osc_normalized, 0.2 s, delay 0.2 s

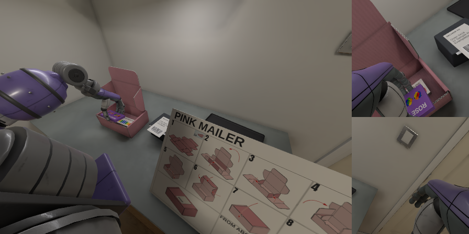R 531 -192 1106, 17 2 -98, 98 9 17, 80, tips 15 -1 124, 21 94 125, 4 95 125, -12 95 122. L 231 567 895, -16 -7 -98, -93 -32 18, 49, tips 15 -13 124, 21 -77 125, 4 -77 126, -13 -77 122. Base. Head 49 40. Camera 164 64 1238, 50 57 -64, 75 -66 0

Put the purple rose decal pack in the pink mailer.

[0.000, 0.000, 0.000, 0.000, 0.000, 0.000, -0.67, 0.000, 0.000, 0.000, 0.000, 0.000, 0.000, 0.000, 0.000, 0.000, 0.000, 0.000, 0.000, 0.055, 0.030, -0.023, 0.018, -0.050, -0.002, 0.30, 0.000, 0.000, 0.000, 0.000, 0.000, 0.000, 0.000, 0.000, 0.000, 0.000, 0.000, 0.000, 0.000, 0.000, 0.000, 0.000, 0.000]
